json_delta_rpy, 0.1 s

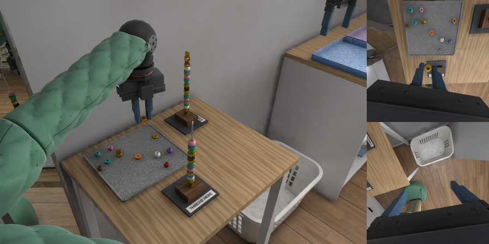R 594 -441 363, 0 0 -100, 0 -100 0, 110. L 703 206 230, 0 0 -100, -17 -98 0, 20. Base. Camera 106 528 712, 64 -49 -60, -60 -80 1

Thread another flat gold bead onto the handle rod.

{"left": {"position": {"x": -13.1, "y": -6.7, "z": 12.7}, "grip": 0.16}}
